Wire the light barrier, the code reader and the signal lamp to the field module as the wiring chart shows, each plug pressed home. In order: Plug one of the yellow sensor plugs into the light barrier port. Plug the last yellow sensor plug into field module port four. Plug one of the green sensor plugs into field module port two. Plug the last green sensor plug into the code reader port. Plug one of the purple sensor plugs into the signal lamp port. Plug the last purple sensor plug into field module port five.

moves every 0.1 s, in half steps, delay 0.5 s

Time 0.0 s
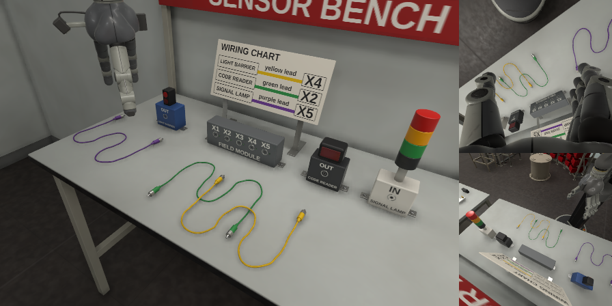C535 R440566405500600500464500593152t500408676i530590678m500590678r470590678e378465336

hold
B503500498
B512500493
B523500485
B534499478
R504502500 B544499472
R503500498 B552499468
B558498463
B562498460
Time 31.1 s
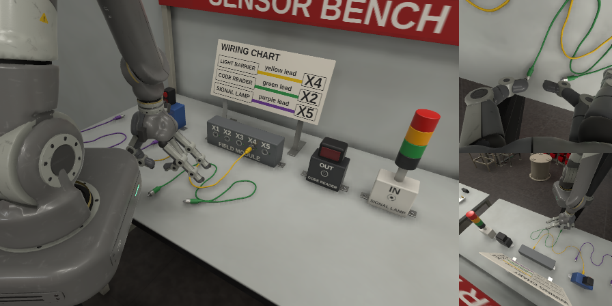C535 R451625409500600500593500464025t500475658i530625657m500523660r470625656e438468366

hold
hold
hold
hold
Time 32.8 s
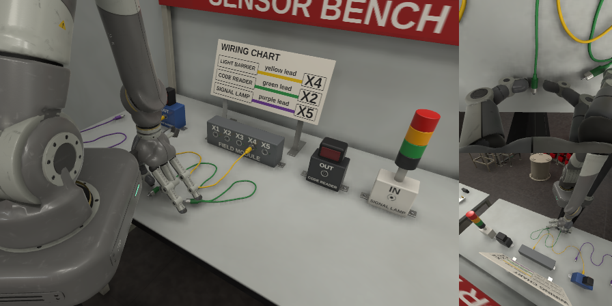C535 R450641409500600500581500441025t500475658i530625657m500523660r470625656e441476382

Ri500494506
Ri500493507
Ri500492508
Rt500499501i500490510
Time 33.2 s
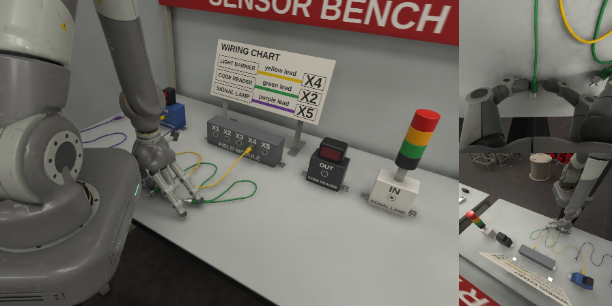C535 R450643409502600500580499441025t500475657i530631651m500523660r470625656e440479385

Ri500489510
Ri500490510
hold
Ri500491508
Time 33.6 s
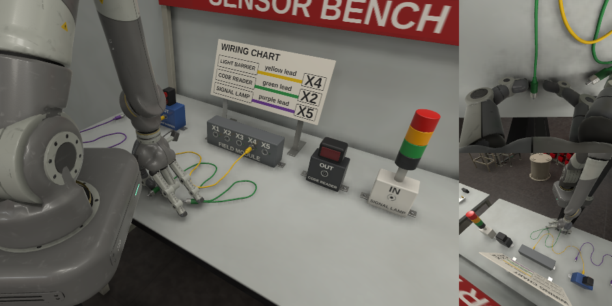C535 R450643409501600500580499441025t500475658i530631651m500523660r470625656e440479385

Rt500503500i500491508m500497501
Rt500505500i500495505m500496501
Ri500496504m500495500
Rt500504500m500495500
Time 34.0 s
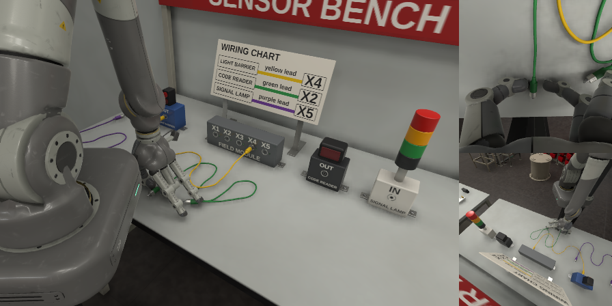C535 R450643408503600500580498440026t500474658i530628654m500523660r470625656e439479385

Rt500503500m500495500
Rt500503500m500495500
Rt500503500m500495500
Rt500503500m500495500
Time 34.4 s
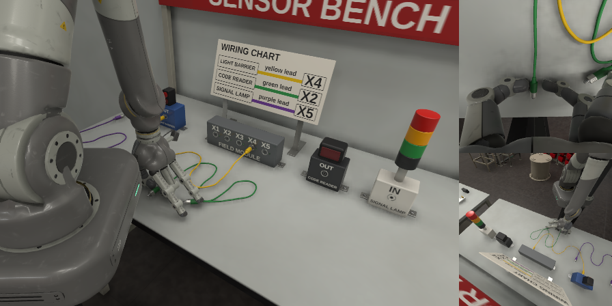C535 R450643409502600500580498441019t500478658i530630652m500520660r470625656e439479385

Rt500503498i500493506m500493496r500497502
Rt500508495i500490509m500485491r500493506
Rt500513491i500490510m500478485r500493506
R498496501t500512492i500488511m500480487r500492506
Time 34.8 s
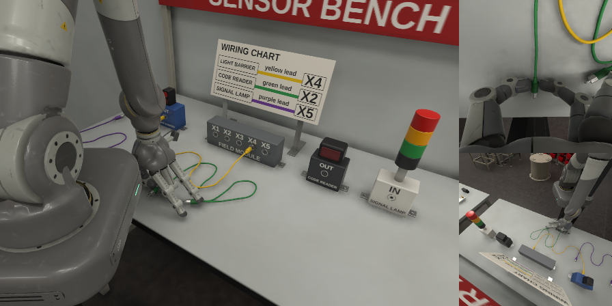C535 R450643409502600500580499441012t500480658i530630652m500516660r470625656e440479385

R497488502501498506500t500514492m500479487r500492506
R500476504501492506500t500513493i500491508r500492506
R504466507500484504500i500493506r500492505
R507466508499470503500i500492506r500492505
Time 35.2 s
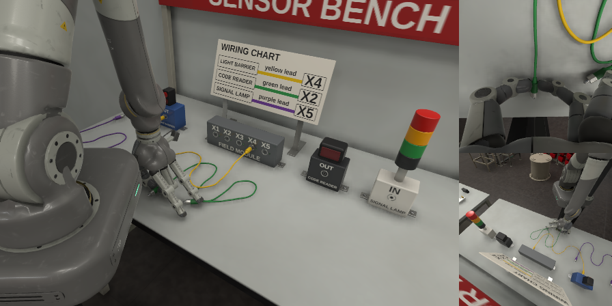C535 R450643408502600500580498440008t500482657i530628653m500513659r470621660e439479385

R508468509501454502500i500491506r500492505
R509470511501442502500i500492506r500492505
R510470510498436501500i500492505r500492505
R512470509498432501500i500493504r500493504
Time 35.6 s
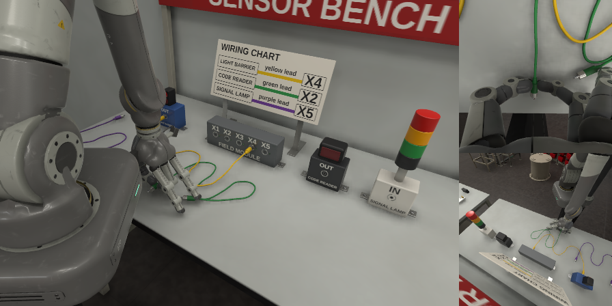C535 R450639409501600500583499444007t500482657i530619662m500513659r470612667e439477382

R513474511500432500500i500497502
R517476513500432500500i500497502r500498501
R518478515500434500500i500496502m500479488r500499500
R519482517500434500500i500499501
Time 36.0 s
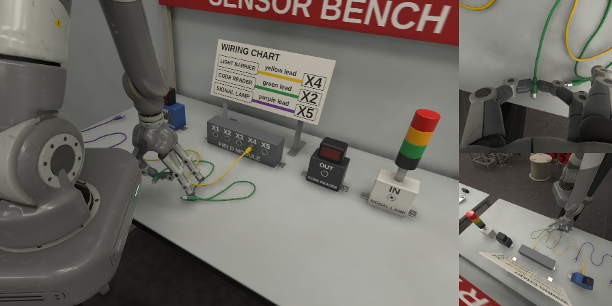C535 R452631412500600500599500485007t500482657i530609670m500512659r470601673e443472373

R520484519498432501500i500499500r500499500
R523488521498432501500r500498501
R524490523500434500500i500502499m500479487
R525492525500434500500i500498501
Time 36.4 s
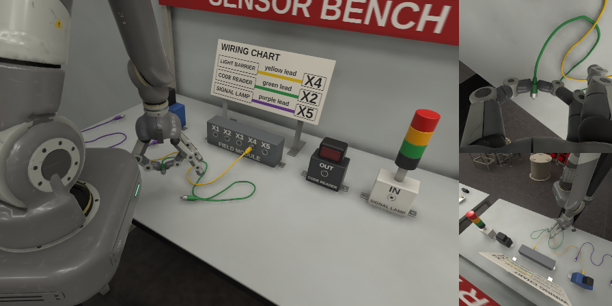C535 R455626415500600500593500536007t500482657i530603673m500512659r470597676e447470368

R525492525500432500500
R528494525502432499500i500501499
R529498527506434499500i500500499
R527500528511434499500i500499500
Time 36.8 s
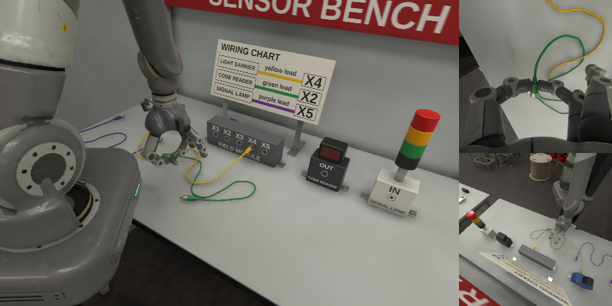C535 R460623418500600500567501574007t500482657i530602673m500512659r470596676e451470367

R529500527513434499500
R529502527515436503500t500514492i500495502
R531504526516436505500
R531506526515434506500i500495502
